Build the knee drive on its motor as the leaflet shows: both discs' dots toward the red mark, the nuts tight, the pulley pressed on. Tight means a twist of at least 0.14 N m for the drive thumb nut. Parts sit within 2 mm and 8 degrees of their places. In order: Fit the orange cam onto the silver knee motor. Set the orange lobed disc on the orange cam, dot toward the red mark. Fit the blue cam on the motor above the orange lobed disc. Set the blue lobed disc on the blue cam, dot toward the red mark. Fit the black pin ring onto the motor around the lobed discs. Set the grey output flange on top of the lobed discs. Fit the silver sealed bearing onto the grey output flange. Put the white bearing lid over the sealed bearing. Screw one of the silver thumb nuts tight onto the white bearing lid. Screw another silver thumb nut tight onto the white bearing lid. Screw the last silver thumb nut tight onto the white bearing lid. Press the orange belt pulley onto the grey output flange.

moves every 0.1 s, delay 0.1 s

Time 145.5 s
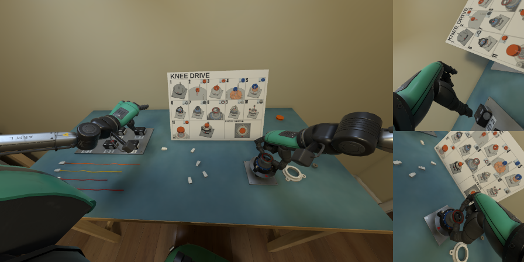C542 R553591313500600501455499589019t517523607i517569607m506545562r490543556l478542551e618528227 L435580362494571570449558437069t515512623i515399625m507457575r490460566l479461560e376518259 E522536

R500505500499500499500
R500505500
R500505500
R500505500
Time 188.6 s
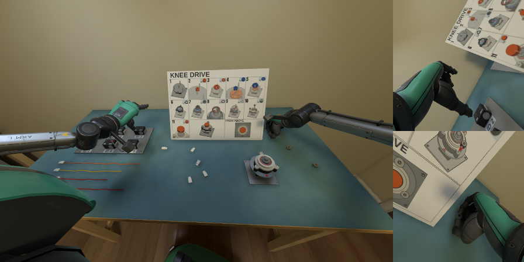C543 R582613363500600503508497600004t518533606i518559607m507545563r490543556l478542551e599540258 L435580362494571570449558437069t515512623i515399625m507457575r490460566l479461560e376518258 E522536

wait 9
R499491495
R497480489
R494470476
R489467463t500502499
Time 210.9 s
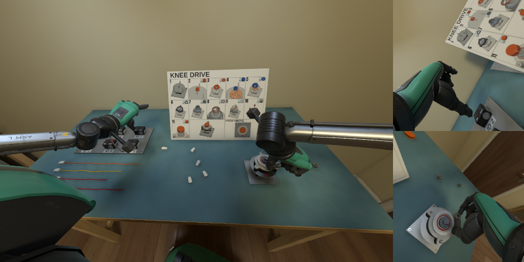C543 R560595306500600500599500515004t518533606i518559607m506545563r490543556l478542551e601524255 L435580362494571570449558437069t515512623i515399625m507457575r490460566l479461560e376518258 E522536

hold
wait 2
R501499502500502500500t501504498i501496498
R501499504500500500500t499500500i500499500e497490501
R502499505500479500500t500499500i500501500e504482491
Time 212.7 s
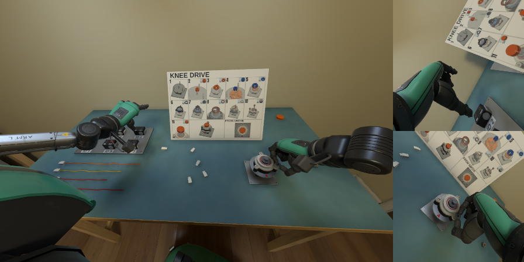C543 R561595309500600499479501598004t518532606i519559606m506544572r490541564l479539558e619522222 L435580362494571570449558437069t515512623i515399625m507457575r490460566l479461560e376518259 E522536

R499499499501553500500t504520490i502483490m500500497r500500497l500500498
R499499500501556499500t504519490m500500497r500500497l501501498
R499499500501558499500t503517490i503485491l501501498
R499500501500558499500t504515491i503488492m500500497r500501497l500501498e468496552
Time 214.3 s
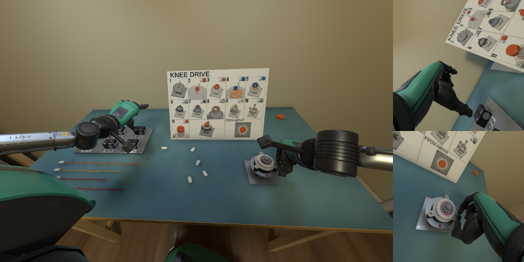C543 R561595308500600498527502596008t516529607i519562608m506544566r490541558l478541553e616520231 L435579362494571570449558437069t515512623i515399625m507457575r490460566l479461560e376517258 E522536

R500499502501462501500t501501499i499499499m500500508r500499508l500498506
Rt502508497i501492496m500500507r500500506l501498505
R500500500501503501500t503517493i503485492m500500503r500500502l501499502
R500500499500527500500t503523488i504480487m500500497r500500497l501501497
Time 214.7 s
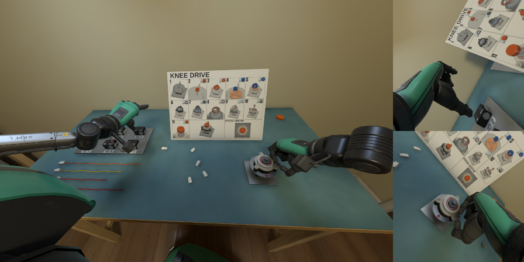C542 R561595309501600499476501597006t517530606i518560607m506543572r490540564l479539558e618521223 L435580362494571570449558437069t515512623i515399625m507457575r490460566l479461560e376518259 E522536

R499499498500544500500i502482488r500500497l501500497
R497500498500552500500t504522487i498482488m500500497r500500497l500500498
R499500499501556499500t505519489i501482489m500500497r500500497l500500498e480497545
R499500500500558499500t505517490i503485491m500500497l500500498
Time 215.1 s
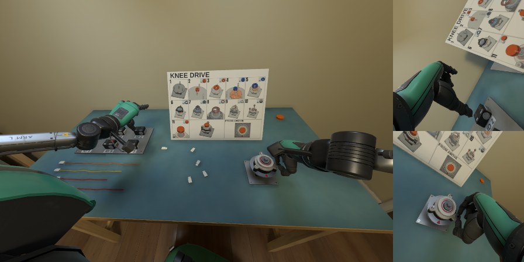C542 R561595308499600499529501596003t515533606i518559607m506543569r490540561l479539555e616522230 L435580362494571570449558437069t515512623i515399625m507457575r490460566l479461560e376518259 E522536

R499500500500558499500t504514492i503487493m500500497r500501497l500501498e469501551
R498500501500558499500t504512493i502490494m500500497l500501498
R498500501500554498500t503509495i501492496m500501498e470509539
R499500502500535498500t503508495i501493496m500501498r499501499l500501499
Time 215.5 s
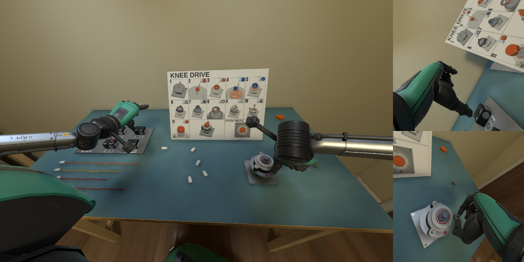C543 R561595307499600500590501543003t516533607i518558607m506543565r491541557l479540552e606522250 L435580362494571570449558437069t515512623i515399625m507457575r490460566l479461560e376518259 E522536

Rt504506496i501494497l500501499
R501500503500503500500i501495497m500501499r499501499
Rt504505497r500501499
Rr500502499
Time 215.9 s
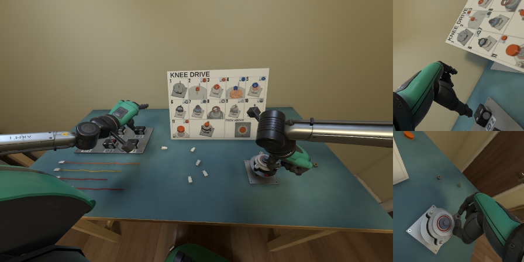C543 R561595307500600500599500514004t516533607i518559608m506544563r490542556l478541551e601524255 L435579362494571570449558437069t515512623i515399625m507457575r490460566l479461560e376518259 E522536

hold
Rt503506496i501494497
hold
hold
Rt503507496i501493497
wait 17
R500500501500500500500
hold
hold
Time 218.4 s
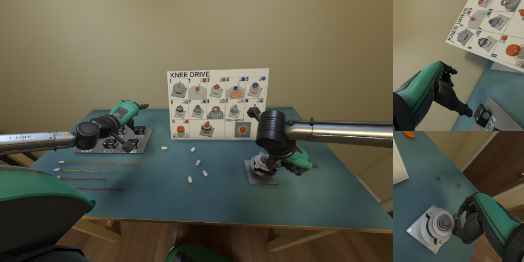C543 R560595306500600500599500514004t517533606i518559607m506545563r490543556l478542551e601524255 L435579362494571570449558437069t515512623i515399625m507457575r490460566l479461560e376518259 E522536

hold
R500500500
hold
hold
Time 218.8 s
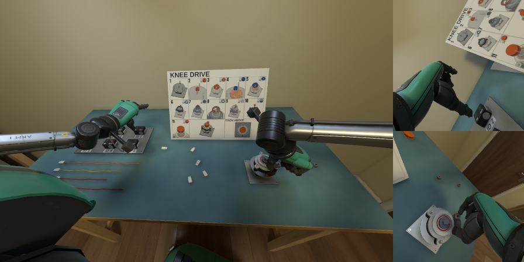C543 R560595306500600500599500514004t517533606i518559607m506545563r490543556l478542551e601524255 L435580362494571570449558437069t515512623i515399625m507457575r490460566l479461560e376518258 E522536

hold
R500500500
hold
hold
Rt501506497i501494497
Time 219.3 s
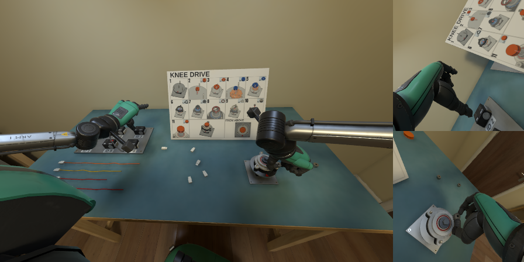C543 R560595306500600500599500514004t518533606i518559607m506545563r490543556l478542551e601524255 L435580362494571570449558437069t515512623i515399625m507457575r490460566l479461560e376518258 E522536

Rt501505497i501495497
R500500502500501500500t500502499i500498499
R501500505t500499500i500501500
R502500506500484501500
R503500505500460501500t501498500i500502500e521491475
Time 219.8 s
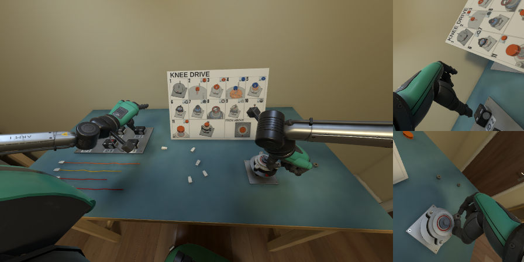C543 R560595307500600500599500513005t517533607i518560608m506545563r490543556l478542551e601524256 L435580362494571570449558437069t515512623i515399625m507457575r490460566l479461560e376518258 E522536

R503500503500445501500t502498500e527489463
R503500502500441500500t501499499
R503500502500440501500
R502501501500441501500e528504447
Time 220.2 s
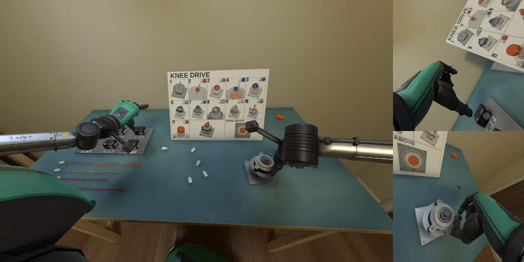C542 R561595308500600499568501574009t519529607i518561608m506545563r490543556l478542551e610521242 L435580362494571570449558437069t515512623i515399625m507457575r490460566l479461560e376518259 E522536

R502499502501446501500
R501499502501451501500e512498468
R501499502501459501500i500498501m500499512r500497510l501498509
R501498502501477501500t500507498i501494498m500499510r500497509l501498508e502496489
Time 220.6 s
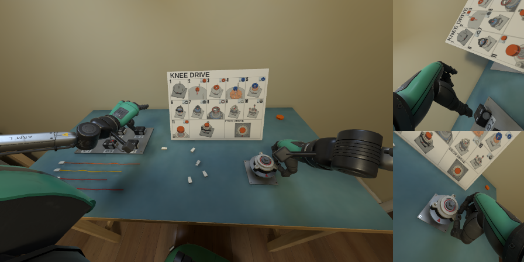C542 R561596309501600498495502600009t518530606i518562608m506545563r490543556l478542551e618522225 L435580362494571570449558437069t515512623i515399625m507457575r490460566l479461560e376518259 E522536

R500499501501498501500t501515493i503487493m500499506r500498505l501499504
R500500499500523501500t502523488i504482487m500500497r500501498l500500498
R500499499500541500500t503520489i503485489m500500497r500500497
R499499499501551499500t503517492i501486492m500500497r500500497l501500498
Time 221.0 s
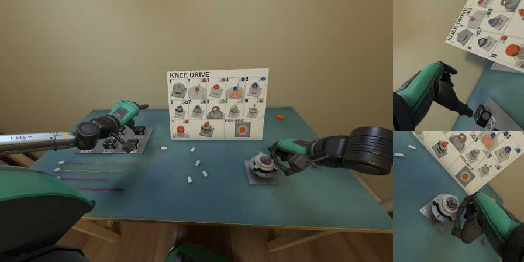C543 R561595309500600499489501599004t517532606i520558607m506543571r490541563l479540557e618521223 L435580362494571570449558437069t515512623i515399625m507457575r490460566l479461560e376518258 E522536

R499499500501556499500t503515493i502487493m500500497r500500497l501501498e483498543
R499499501501558499500t503514493i502489494l501501498
R498499501500558499500t504512494i501490494m500500497r500501497l500500498e470500551
R498500502500558499500t504509495i499492495m500500497l500500498
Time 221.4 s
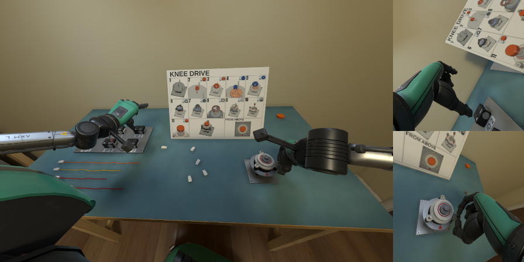C543 R561594307499600500562501579003t515533607i521558608m507544567r490541559l479540554e612520239 L435579362494571570449558437069t515512623i515399625m507457575r490460566l479461560e376517258 E522536

R498500502500557498500t503507496i501495497e470507540
R499499503500540499500t501503499i500498499m500500501r500500501l500501500
R500499504500518499500t500499500i501500500l500500501
R502499504500487500500t500498500i500501500
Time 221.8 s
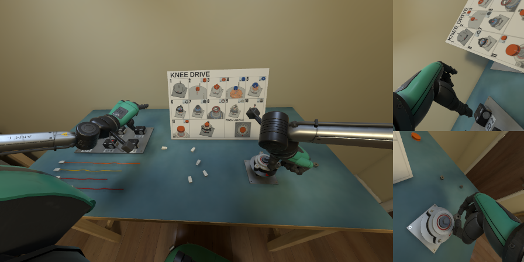C543 R561595307500600500598500520003t516533607i518559608m507544564r490541557l479540552e601523255 L435579362494571570449558437069t515512623i515399625m507457575r490460566l479461560e376518259 E522536

R502500504500460500500t501498500i500502500e519491477
R503500503500445500500t501498500i500502500e528490463
R503500502500441500500i500502500
R502500501500441501500t501499499e530499449
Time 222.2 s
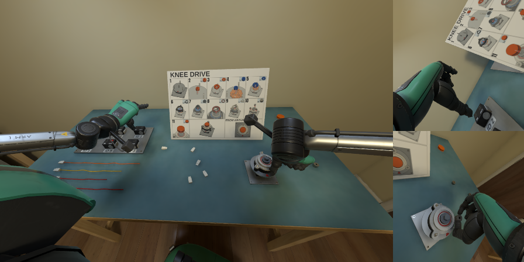C543 R561595308500600499582501558007t515530608i519561608m506544566r490541559l478540553e607521247 L435580362494571570449558437069t515512623i515399625m507457575r490460566l479461560e376517258 E522536

R502500501500441501500t500500499
R502499502501446501500
R501500502501452502500t499500499e512500468
R500499502501459502500t501501499i499499500m500500508r500499507l500499506
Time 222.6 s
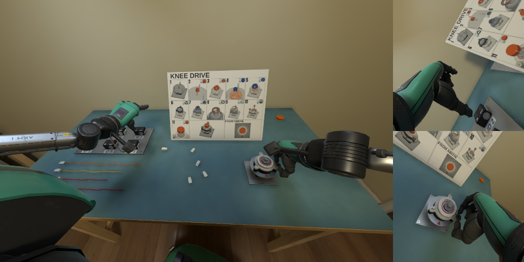C542 R561596309501600498512501599009t516529607i519562608m506544566r490541559l478540553e617523228 L435580362494571570449558437069t515512623i515399625m507457575r490460566l479461560e376518259 E522536

R500498502501477501500t502507497i500493497m500500507r500499506l500499505e501494490
R500499500501498501500t503515493i502486492m500500503r500500503l500500502
R500500499500522500500t504523489i505481487m500500497r500500497l501501498
R500499499500541500500t504520489i504484489r500500497
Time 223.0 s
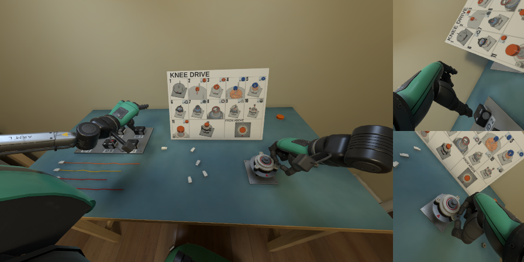C543 R561595309500600499478501598004t516531605i519558606m507543572r490540564l478539558e618520223 L435580362494571570449558437069t515512623i515399625m507457575r490460566l479461560e376518258 E522536

R499499499501552499500t503519491i503484491m500500497r500500497l501501498
R499499500501556499500t503517491i503485491m500500497r500500497l500500498
R498499501501557499500t503515492i503486492m500500497l500500498e475499550
R498500501500558499500t503512493i502489493m500500497r500501497l500500498
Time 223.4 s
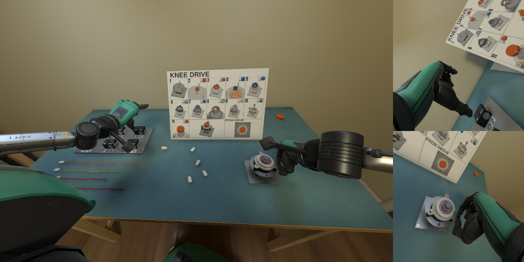C542 R561595308499600500544501590003t516533607i519558608m507543568r490541560l479541555e615521234 L435579362494571570449558437069t515512623i515399625m507457575r490460566l479461560e376518259 E522536

R498500502500558499500t503509495i501492495m500500497l500501498e467503548
R498500502500557499500t503506496i501494496r499501498l500501498
R498500503500539498500t504504497i500496497m500501498r499501498
R500499503499517499500t504503498i501497498l500501499
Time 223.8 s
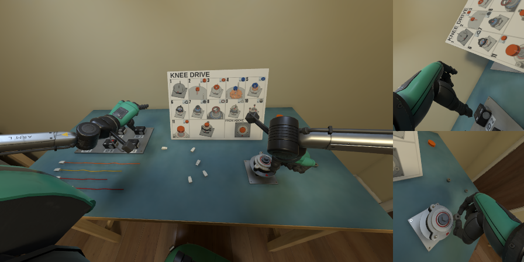C542 R561595307499600500593501538003t514533607i519558608m507543564r490541558l479541552e603523253 L435580362494571570449558437069t515512623i515399625m507457575r490460566l479461560e376518259 E522536

R501499504r500502499
Rm500501500r500501500
hold
hold
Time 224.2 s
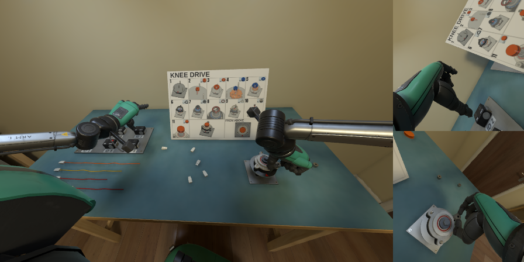C542 R560595307500600499599500514004t515533607i519559608m507545563r490543556l478542551e601524256 L435580362494571570449558437069t515512623i515399625m507457575r490460566l479461560e376518259 E522536

hold
R500500501500500500500
hold
hold
hold
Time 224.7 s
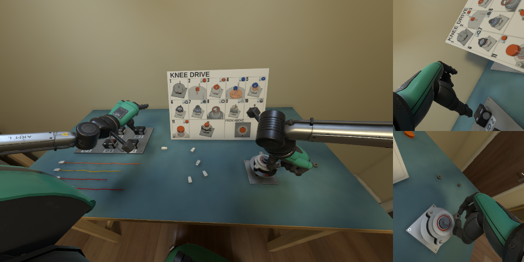C543 R560595306500600499599500514004t516533606i519559608m507545563r490543556l478542551e601524255 L435580362494571570449558437069t515512623i515399625m507457575r490460566l479461560e376518258 E522536

R500500500
hold
hold
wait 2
R500500500
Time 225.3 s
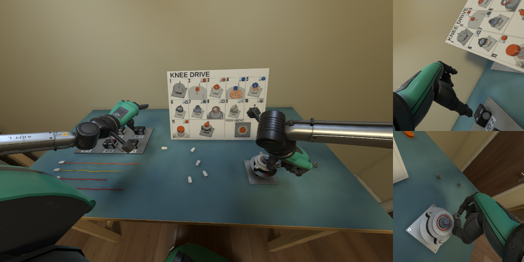C543 R560595306500600499599500514004t517533606i519559608m507545563r490543556l478542551e601524255 L435580362494571570449558437069t515512623i515399625m507457575r490460566l479461560e376518258 E522536

hold
hold
hold
R500500503500502500500t501502499i500497498
R501499505501499500500t500501500i500499500e495489502
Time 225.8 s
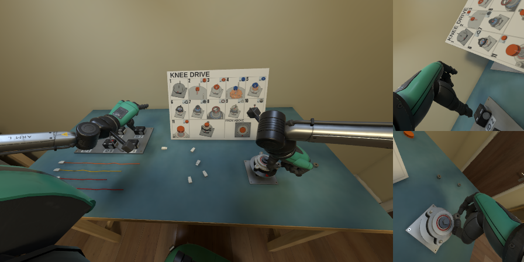C543 R560595306500600499599500514004t517533606i519559608m507545563r490543556l478542551e601524255 L435580362494571570449558437069t515512623i515399625m507457575r490460566l479461560e376518258 E522536

R502499506501479500500t500499500i500501500e504482491
R503500505500456500500t501498500i500502500e522488473
R503500503500444501500t501498499e531497460
R503500502500441501500i500502500
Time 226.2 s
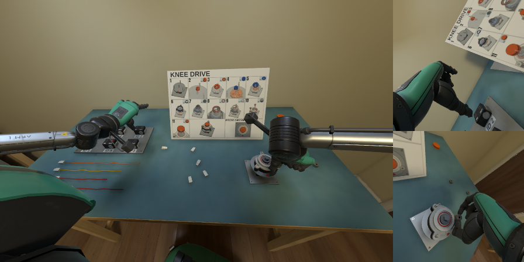C543 R561595307500600500585500552007t516531607i518561608m507545563r490543556l478542551e604519250 L435580362494571570449558437069t515512623i515399625m507457575r490460566l479461560e377517258 E522536

R503499502500440501500e530501449
R502500502500441501500t500500499
R501499502501447501500e519505457
R502499502501452501500
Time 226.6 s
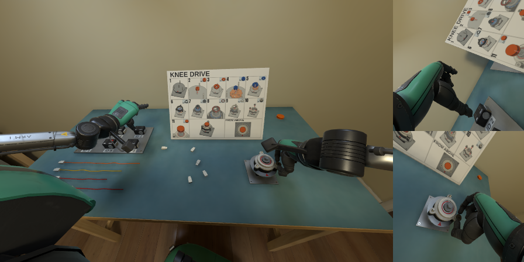C543 R561595308500600498517502598010t517529607i518562608m507545563r490543556l478542551e616520231 L435579362494571570449558437069t515512623i515399625m507457575r490460566l479461560e376517258 E522536

R501499502501462501500t500501499i499499499m500498511r500497510l501497508
R501500501501481501500t501508497i501492496m500498510r500498508l501497507
R500500500501503501500t502517493i503485492m500499505r500499504l501498504
R500500499500527500500t503524488i504480487m500500497r500501497l500501498e500515507
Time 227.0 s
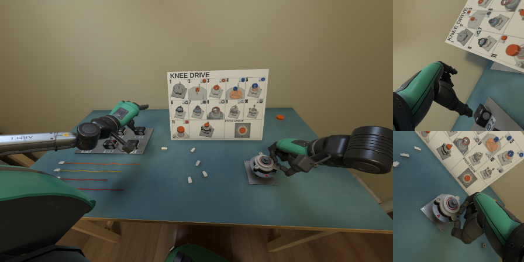C542 R561595309501600500476501597007t517530606i518560607m507543571r490540563l479539557e619521223 L435580362494571570449558437069t515512623i515399625m507457575r490460566l479461560e376518259 E522536

R499499499500544500500m500500497r500500497l501500497
R499500499501553500500t504523487i502481488m500500497r500500497l501501498
R499500500501556499500t504521488i502482489m500500497r500501497l500501498
R498500501500558499500t504519489i502484490r500501497l500500498e473500553
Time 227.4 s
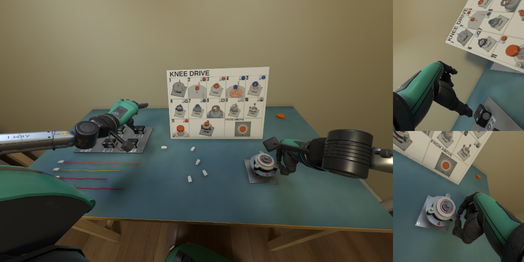C543 R561594308499600500538501592003t516533606i519558607m507543568r490541560l479540555e617524229 L435579362494571570449558437069t515512623i515399625m507457575r490460566l479461560e376517258 E522536

R498500501500558499500t504516491i502486492m500500497l500500498e467496553
R498500502500558499500t505513492i501489493m500500497r500501498l500501498
R498500502500554498500t504509495i500492495m500500498l500501499e467497540
R499500503500536498500t501503499i500497499m500500501r499500500
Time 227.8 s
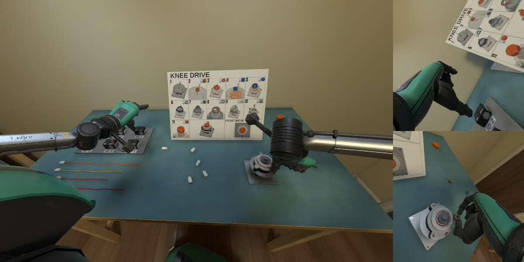C542 R561595307499600500594501534003t515533607i519558607m507543564r490542557l478541552e606525250 L435580362494571570449558437069t515512623i515399625m507457575r490460566l479461560e376518259 E522536

R500500504500512499500t500499500i502500500m500500502r500499501l500499501
R502500504500481500500t500498500i501501500e507493491
R503500504500456501500t501497500i501502499e520488474
R503500502500444501500i500502500e528489461
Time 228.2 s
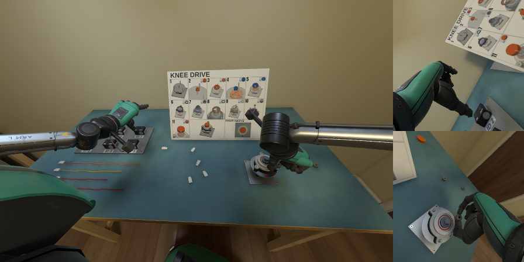C543 R561595307500600500594500534006t514531607i520560608m507543566r490541558l478540553e602523253 L435580362494571570449558437069t515512623i515399625m507457575r490460566l479461560e376518258 E522536

R503500502500441500500
R502500502500441500500
R502500502500442501500e525504450
R502499502501447502500t499500499
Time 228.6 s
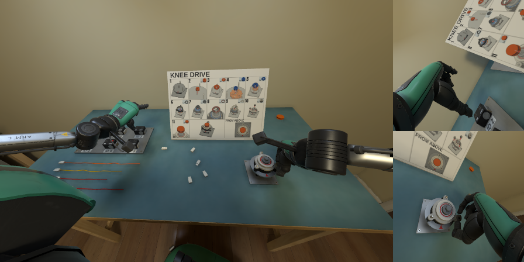C543 R561595308501600498537501593008t515529607i520561608m507543566r490541558l478540553e614521236 L435580362494571570449558437069t515512623i515399625m507457575r490460566l479461560e376518258 E522536

R501499501501452502500e510497469 Le500501500
R500499502501462501500t502502499i498499500m499500508r500499508l501499507
R500498502t504509496i500492496m500500507r500499506l501499505
R499499500501503501500t504517492i502485491m500501503r500500503l501500502
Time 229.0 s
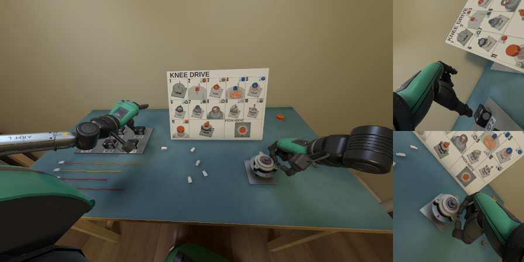C543 R561595309501600499476501597007t516530606i519561608m506543570r490540562l479539556e618520223 L435580362494571570449558437069t515512623i515399625m507457575r490460566l479461560e376518258 E522536

R500500499500527500500t504523487i504481487m500500497r500500497l500500498
R499499499500544500500t503520490i503485491l501500497
R499499499501553499500t504518491i503486492m500500497r500500497l501501498
R498499500501556499500t504516492i503487493m500500497r500500497l501501498e481497545
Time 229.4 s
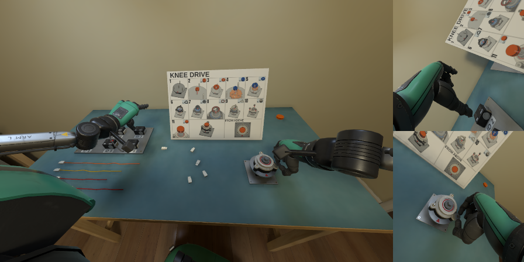C543 R562595308500600499519501598003t515533606i519558607m506543569r490540561l479539555e617521227 L435580362494571570449558437069t515512623i515399625m507457575r490460566l479461560e376518258 E522536

R498500501501558499500t504514492i502489493m500500497l500500498
R498500501501558499500t504511494i502491495m500500497r500501497l500500498e468499551
R498500502500558499500t504509495i502493496m500500497l500500498
R498499503500554498500t503508496i501494497m500501498
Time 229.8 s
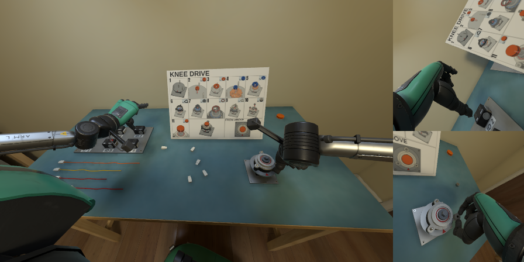C543 R561595307499600500585501553003t515533607i518558607m506543565r491541558l479540553e608521245 L435579362494571570449558437069t515512623i515399625m507457575r490460566l479461560e376518258 E522536

R498499503500535498500t504506496i501495497m500501498r499501499l500501499
R500499504500514499500t504505497i501496498
Rt504503498i501497498m500501499r499501499
R501499504r500502499l500501499
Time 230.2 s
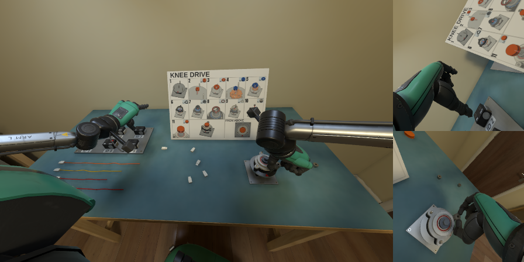C543 R560595306500600499599501514003t514533607i519559608m506544563r490542557l479541552e601524255 L435580362494571570449558437069t515512623i515399625m507457575r490460566l479461560e376518258 E522536

Rt504502498m500501500r500501500l500501500
Ri500497498m500500501
Rl500500501
Rt503503498
